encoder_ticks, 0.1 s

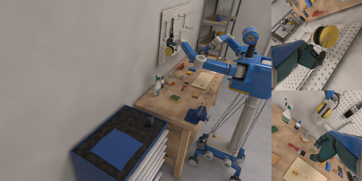R joints 87 71 -57 133 -104 91 -99, 473 -125 1296, 0 0 -100, 100 0 0, 35, tips 15 22 124, 21 72 126, 4 72 126. L joints 90 37 -58 62 79 -34 -96, 836 11 1418, 99 -4 -10, 7 93 37, 4, tips 15 -35 124, 18 -53 125, 4 -55 125. Torso joints 769. Base. Camera 71 1903 2059, 45 -72 -53, -84 -54 2
3040,2858,1403,3559,869,3084,919,35,15,22,124,21,72,126,4,72,126,3067,2471,1383,2750,2949,1664,958,4,15,-35,124,18,-53,125,4,-55,125,769,0,0,2048

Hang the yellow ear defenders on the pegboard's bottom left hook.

3040,2859,1403,3560,869,3085,920,35,15,22,124,21,71,126,4,72,126,3078,2415,1408,2633,3011,1662,844,0,19,-64,111,20,-37,117,5,-41,117,769,0,0,2048
